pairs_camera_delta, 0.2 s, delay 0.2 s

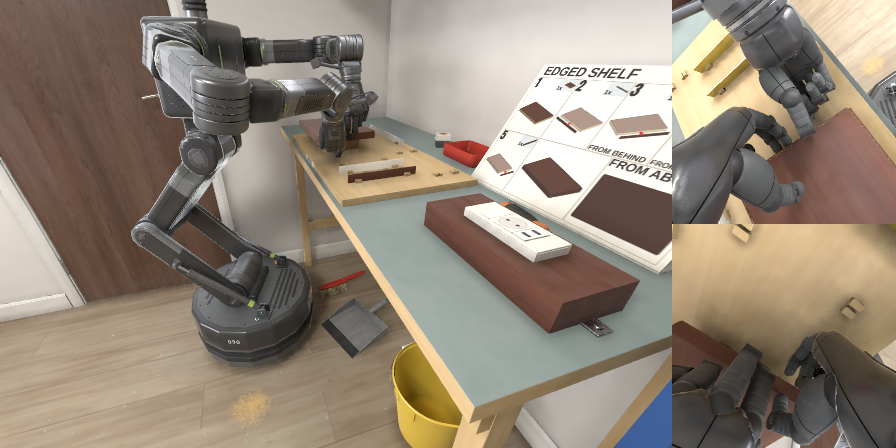R -8 -268 944, -16 -24 96, 12 96 25, 12, tips 18 28 106, 17 66 107, 6 44 74, -10 40 66, -21 39 59. L 31 -303 955, -11 55 83, -27 -81 51, 44, tips 15 -18 125, 24 -76 126, 6 -76 125, -10 -40 66, -21 -39 60. Base. Camera 1147, -3 -87 -49

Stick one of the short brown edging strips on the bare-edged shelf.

R: position x=+2 y=-6 z=-21 rotation rx=-1.5 ry=+0.5 rz=+0.2 grip=-1 thumb thumb_x=+0 thumb_y=+0 thumb_z=+0 index index_x=+0 index_y=+0 index_z=+0 middle middle_x=+0 middle_y=+0 middle_z=+0 ring ring_x=+0 ring_y=+0 ring_z=+0 little little_x=+0 little_y=+0 little_z=+0 | L: position x=+2 y=-15 z=-13 rotation rx=+0.2 ry=-1.0 rz=-0.4 grip=-3 thumb thumb_x=+0 thumb_y=+0 thumb_z=+0 index index_x=+0 index_y=+3 index_z=+0 middle middle_x=+0 middle_y=+2 middle_z=+0 ring ring_x=+0 ring_y=+0 ring_z=+0 little little_x=+0 little_y=+0 little_z=+0 | base forward=+0 left=+0 turn_left=+0.0
